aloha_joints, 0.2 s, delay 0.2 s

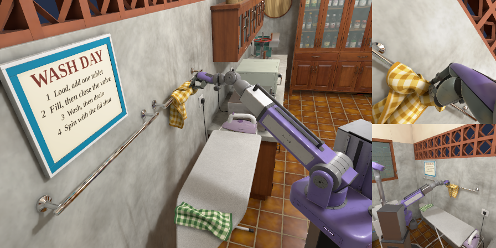R joints 74 119 108 29 -42 -25, 325 -670 1410, 40 -57 -72, 40 -59 70, 0, tips 22 51 115, 25 64 123, 5 49 120, -8 29 65, -17 31 57. Torso joints 694. Camera 845 493 1879, -32 -82 -48, -91 41 -9
[1.299, 2.072, 0.108, 0.500, -0.728, -0.437, 0.00, 0.022, 0.051, 0.115, 0.025, 0.064, 0.123, 0.005, 0.049, 0.120, -0.008, 0.029, 0.065, -0.017, 0.031, 0.057, 0.694]

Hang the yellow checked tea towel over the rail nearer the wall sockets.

[1.298, 1.997, 0.087, 0.527, -0.685, -0.480, 0.00, 0.022, 0.078, 0.095, 0.018, 0.032, 0.110, 0.004, 0.034, 0.110, -0.008, 0.029, 0.064, -0.016, 0.031, 0.058, 0.694]
